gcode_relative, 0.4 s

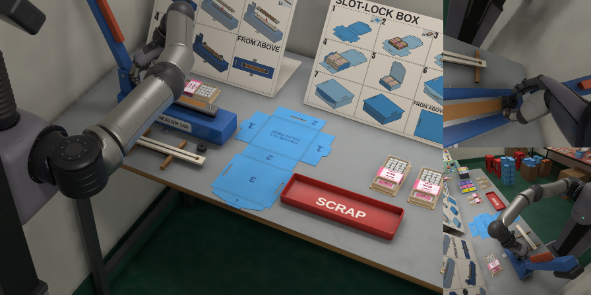R 542 11 99, 0 0 -100, -68 73 0, 33, tips 12 17 104, 20 62 105, 5 63 105, -8 34 55. Camera -685 -938 1239, 64 39 -67, 49 -87 -3

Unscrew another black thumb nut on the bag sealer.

G91 G1 X1.0 Y-0.8 Z0.6 A-0.2 B-0.3 C-32.3 S33.1
